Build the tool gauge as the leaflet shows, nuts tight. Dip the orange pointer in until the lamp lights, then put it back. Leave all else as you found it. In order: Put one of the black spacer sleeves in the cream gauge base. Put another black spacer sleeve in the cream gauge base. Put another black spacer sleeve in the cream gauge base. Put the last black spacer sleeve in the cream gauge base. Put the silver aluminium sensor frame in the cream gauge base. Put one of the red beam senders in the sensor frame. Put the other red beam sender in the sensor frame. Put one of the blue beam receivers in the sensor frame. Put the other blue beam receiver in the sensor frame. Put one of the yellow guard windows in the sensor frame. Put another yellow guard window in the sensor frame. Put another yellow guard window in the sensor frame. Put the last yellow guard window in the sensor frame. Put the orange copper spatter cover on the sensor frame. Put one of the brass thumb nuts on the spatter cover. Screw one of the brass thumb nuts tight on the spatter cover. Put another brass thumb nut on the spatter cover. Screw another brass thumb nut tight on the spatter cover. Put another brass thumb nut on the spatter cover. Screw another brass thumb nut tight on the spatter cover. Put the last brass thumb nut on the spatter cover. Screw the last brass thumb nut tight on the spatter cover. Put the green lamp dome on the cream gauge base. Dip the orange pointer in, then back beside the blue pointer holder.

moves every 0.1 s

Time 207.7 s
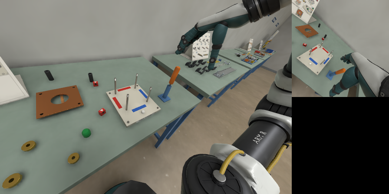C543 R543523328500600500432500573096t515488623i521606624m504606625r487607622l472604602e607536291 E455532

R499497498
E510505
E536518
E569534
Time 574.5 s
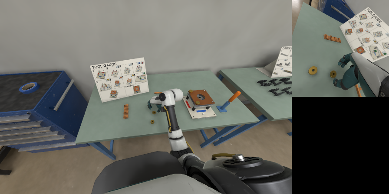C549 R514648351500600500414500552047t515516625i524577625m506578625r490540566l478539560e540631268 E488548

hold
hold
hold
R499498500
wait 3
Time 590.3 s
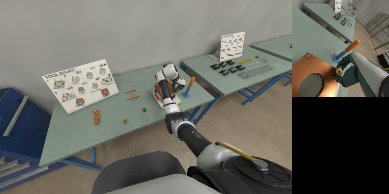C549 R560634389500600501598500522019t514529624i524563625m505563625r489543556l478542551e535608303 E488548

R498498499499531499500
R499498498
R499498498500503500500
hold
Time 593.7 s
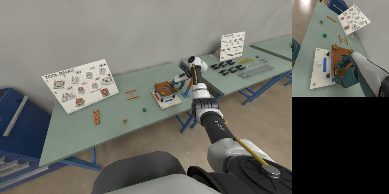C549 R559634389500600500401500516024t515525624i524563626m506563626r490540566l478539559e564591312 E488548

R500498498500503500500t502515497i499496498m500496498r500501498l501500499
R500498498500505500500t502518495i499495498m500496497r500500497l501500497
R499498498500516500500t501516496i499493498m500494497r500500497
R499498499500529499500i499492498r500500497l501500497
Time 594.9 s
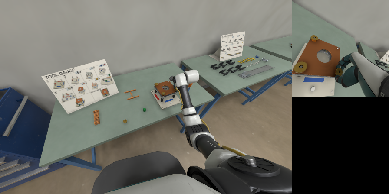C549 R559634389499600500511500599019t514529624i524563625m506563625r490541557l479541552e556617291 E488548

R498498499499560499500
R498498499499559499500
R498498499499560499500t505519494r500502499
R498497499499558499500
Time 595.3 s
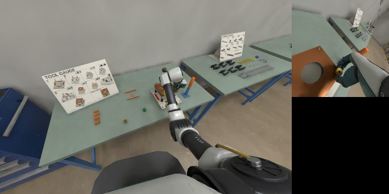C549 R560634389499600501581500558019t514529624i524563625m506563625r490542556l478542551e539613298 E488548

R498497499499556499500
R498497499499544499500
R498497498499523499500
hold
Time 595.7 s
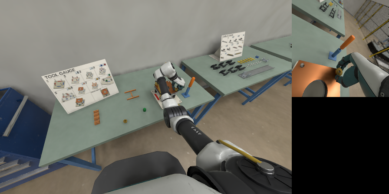C549 R560634389501600500600499503019t514529624i525563625m506564625r490543556l478542551e533602308 E488548

hold
hold
R498497499500497500500t502510497i499494498m500495498
R498497499500491500500t499500500i500499500m500499500
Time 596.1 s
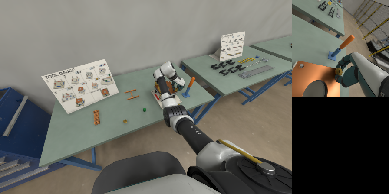C549 R559634388501600500600499504020t515529624i525563626m506564625r490543556l478542551e532602308 E488548

R498497499500473501500t500498500i500502500m500502500
R499498499500456501500t500496500i500503500m500504500
R499498499500445500500
R500498499500441499500t500499500
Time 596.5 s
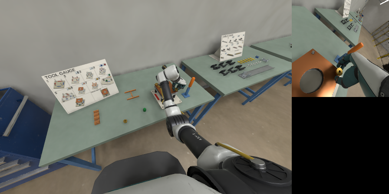C549 R559634389500600500584501554027t514525624i525567626m506568626r490543556l478542551e538612299 E488548

R500498499500441500500i500502500r500499502l500499501
R500499498500441500500i499502500r500498502l500499502
R500498498501441500500r500499504l500499503
R500498498500441501500r500499503
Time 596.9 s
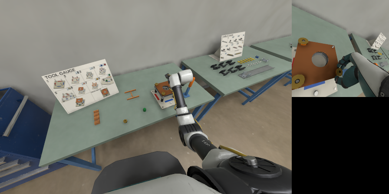C549 R559634389501600499527500596028t514525624i524569626m506568626r490541558l478541553e554617292 E488548

R499498499500441501500t501500500l501499505
R499498499500443501500r500498504
R500498499500445501500l501499504
R500498499499445501500r500499503l500500502
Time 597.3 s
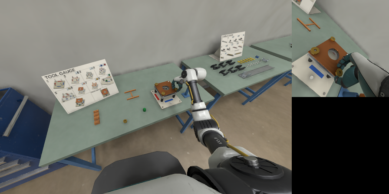C549 R559634389501600500441501580029t515525624i524569626m506568626r490539563l479539558e568609295 E488548

R500498499499450501500r500500502l500500501
R500497499500458501500
R500497499500462501500t499501500r500501501
R499497498500469501500
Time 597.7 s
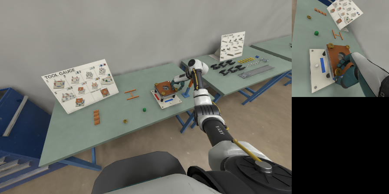C549 R559634389500600500405500530029t515525624i524569626m506568626r490540565l478539559e566595308 E488548

R499497497500482500500
hold
R499498498
hold
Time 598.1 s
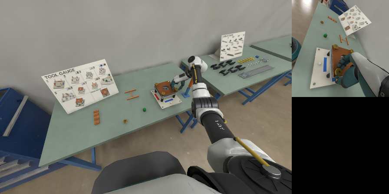C549 R559634389500600500401500514029t515525624i524569626m506568626r490540565l479539559e564590312 E488548

Rt500504500i500495500m500496500r500500501
R499498499500501500500t500501500i500493500m500494500
Rt500499500i500493500m500494500
R499498499500502500500i500493500m500494500
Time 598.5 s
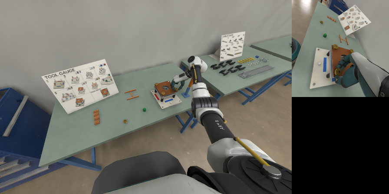C549 R559634389500600500401500515024t515525625i524563626m507564626r490540566l479539559e563590312 E488548

R499498498500502500500t500505499i499497499m500498499
R500498498500503500500t501514497i499495498m500496498r500500498l500500499
R501499498500504500500t502522494i498492496m499494496r500500497l501500497
R500498499500515500500t502522494i498490497m499491496r500500497
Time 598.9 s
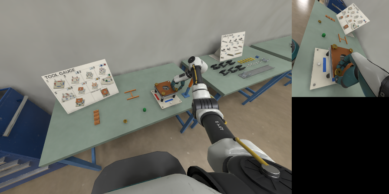C549 R559634389500600500402500519021t515527624i524562626m506563625r490540565l479539558e564592311 E488548

R499498498500528500500i498488496m499490496r500500497l501501497
R499498498500537500500r500500497
R499498498500544500500r500500497l500500498
R499498499500549500500r500500497l500500498
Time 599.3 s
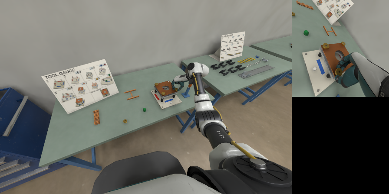C549 R559634389500600499422501562019t514528624i524562626m506562625r490540561l479540555e569604300 E488548

R498498499500554500500
R498498499500557500500r500501497l500501498
R498498499500558499500
R498498498500559499500
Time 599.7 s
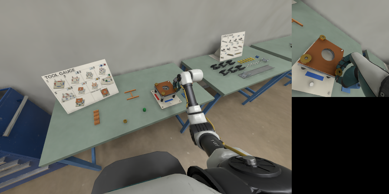C549 R559634389499600499478500598019t513528624i524562626m506562625r490540558l479541552e561615292 E488548

R498498498500560499500t504520494r499501499l500501499
R499498499500560499500
R498498499499560499500
R498498498499560499500t505520494r500501499
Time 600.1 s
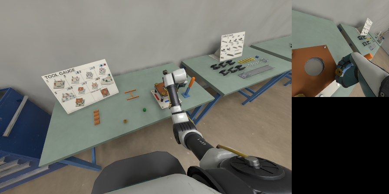C549 R560634389499600500565500576019t513528624i524562626m506562625r490541557l478542551e543616295 E488548

R498498499499559499500
R498498499499556500500
R498498498499545500500
R498498498499525499500
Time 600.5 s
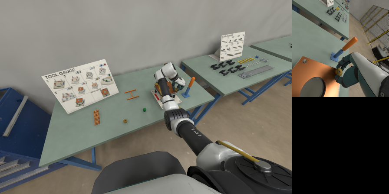C549 R560634389500600500599500510019t514528624i524562626m506562625r490542556l478542551e533603307 E488548

hold
R498498499499501500500
hold
hold
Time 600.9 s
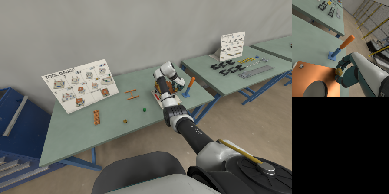C549 R560634389501600500600499503019t514528624i524562626m506562625r490542556l478542551e532601309 E488548

R498498499500497500500t504516496i498490497m500492497r500501500
R498498499500491500500t502506499i499496499m500497499
R498498499500474501500t500499500i500501500m500501500r500499500
R498498499500456501500t500497500i500503500m500503500r500499500
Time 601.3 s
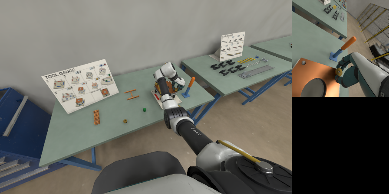C549 R560634389500600500598500518022t514527624i524563626m505564626r490542556l478542551e534605306 E488548

R498499499500444500500t500496500i500504500m500504500
R499499499500441500500
R499498498500441500500t500499500
R500497498501441500500t500501500i500501500m500501500
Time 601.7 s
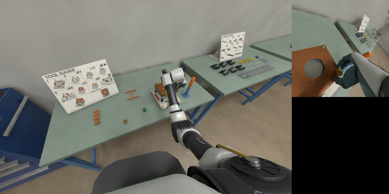C549 R559634389500600499555501583029t514524624i524567626m505568626r490542556l478542551e545616295 E488548

R500498498501441501500i500501499r500498503l500500503
R500498499500441501500t501501500m501501499r500499506l501498505
R500498499500441501500r500499505l500499503
R499498499500443501500i499500500l501498504
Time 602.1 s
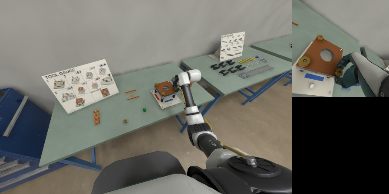C549 R559634389501600500476501597029t515525624i524568625m506569625r490540561l478540555e563614292 E488548

R500498499500444501500r500500502
R500497499500445501500r500500502l501499503
R500497499500450501500t500501500r500500502l500500502
R500497499499457501500r500500502
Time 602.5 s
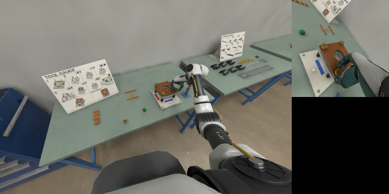C549 R559634389501600500416501554029t515525624i523568625m506569625r490540564l479539559e568602302 E488548

R499498498499462500500r500500502
R499497498500469500500
R499497498500482500500
hold
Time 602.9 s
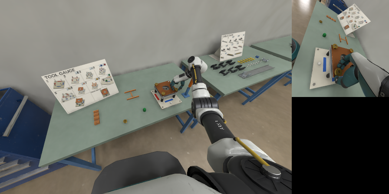C549 R559634389500600500401500515029t515525624i523568625m506569625r490540566l479539559e563590312 E488548

hold
hold
R499498497500501500500t499504500i500497500m500497500
R499498497501502500500t500505500i500496500m500496500
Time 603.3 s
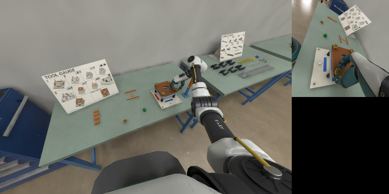C549 R559634389500600500401500515027t515525625i523567625m506568625r490540566l479539559e563590313 E488548

Rt500501500i500496500m500496500
R499498498500502500500i500496500m500496500
R499498498500503500500t500499500i500501500m500495500
R499498498500506500500t501505499i500499500m500499500
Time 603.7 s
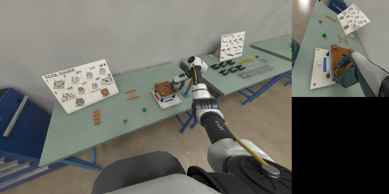C549 R559634389500600500402500518024t514525625i524564625m506564625r490540566l479539559e564592311 E488548

R500499498500518500500t502514497i499496499m500497499r500500498l500500499
R500499498500531500500t502517495i499493498m499495497r500500497l501500497
R499498498500540500500t502513496i499494498r500500497
R498498498500546500500t502514496i499493498m500494497r500500497l501501497
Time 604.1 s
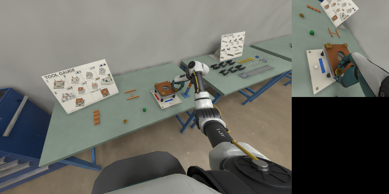C549 R559634389500600499415501552020t514529624i524564625m506564625r490540563l479539557e569602302 E488548

R498498499501552500500t503516496i499491497m500492497r500500497
R498498499501556500500t503518495i499490497r500500497l500500498
R498498499501558500500t503519494m500491496r500500497l500500498
R498498499500558500500l500500498
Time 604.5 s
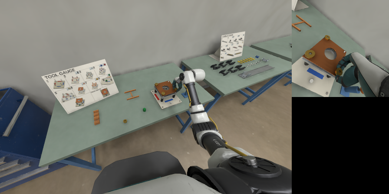C549 R559634389500600500474500597020t513529624i524563625m506564625r490540560l479540554e564614292 E488548

R498498499500560500500t504518494r500501498l500501498
R498498499500560499500
R498498499500560499500
R498498499500559499500i498490497r499501499l500501499
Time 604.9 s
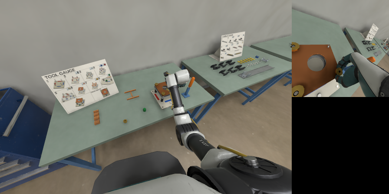C549 R560634389499600500554500584020t514529624i524564625m507564625r490541558l479541552e546617294 E488548

R498498499499559499500
R498498499499558499500
R498498499499556499500t505518495r500501499l500500499
R499497499499539499500
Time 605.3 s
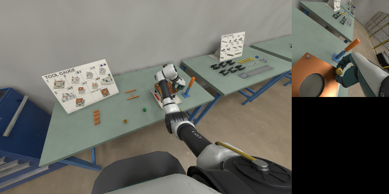C549 R560634389500600501598500519020t514529624i524563625m507564625r490542557l478542551e534606305 E488548

R499497498499518499500
hold
hold
hold
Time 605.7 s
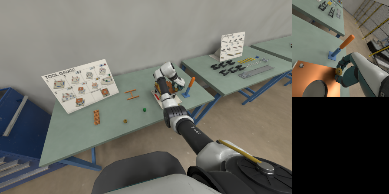C549 R560634388500600500600500503020t515529624i524564625m507563624r490542556l478542551e533602308 E488548

hold
R498497499
R498497500
hold
hold
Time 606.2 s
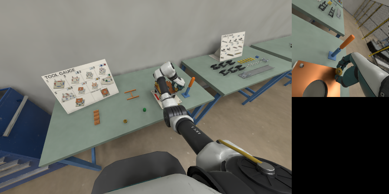C549 R560634389500600500600500503020t515529624i524564625m507564624r490542556l478542551e532601308 E488548

R498496500501498500500t502511497i499494498m499495498r500501500
R498496500500491500500t500502500i500499500m500499500r500501500
R499496499500473501500t500498500i500502500m500502500r500499500
R499496499500456501500t500497500i500503500m501503500r500499500
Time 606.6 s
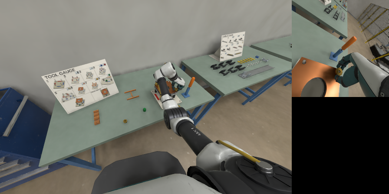C549 R559634389500600500599500512022t515528624i524565626m506565625r490543556l478542551e534605305 E488548

R499497499501445500500
R499498499501442499500t500498500
R500498498501441499500
R500498498500440500500m500499499
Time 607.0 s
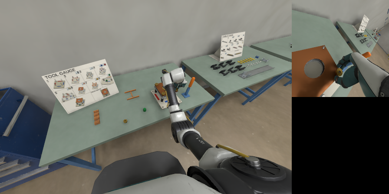C549 R559634389500600500555500583027t515525624i524568625m507568625r490542556l478542551e545616294 E488548

R500498499500440500500r500500502l500499501
R499498499500441500500m499500500r500500503l500499503
R499498498500442501500r500500504
R499498498500443501500
